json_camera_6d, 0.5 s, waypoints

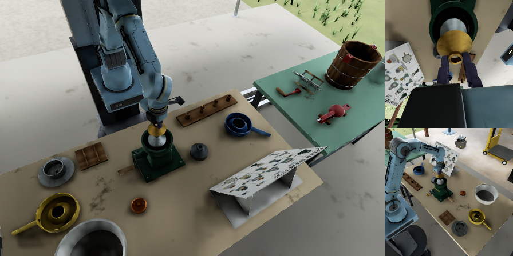R -127 -13 857, -9 59 80, -72 -59 36, 24. Base. Camera 973, 9 -59 -80
{"arm": {"position": [-0.127, -0.013, 0.857], "rotation": [-0.685, 0.546, -0.483, -0.723, -0.591, 0.358], "gripper": 0.024}, "base": [0.000, 0.000, 0.000]}

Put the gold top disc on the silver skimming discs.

{"arm": {"position": [-0.130, 0.001, 0.873], "rotation": [-0.688, 0.542, -0.482, -0.720, -0.593, 0.361], "gripper": 0.015}, "base": [0.000, 0.000, 0.000]}
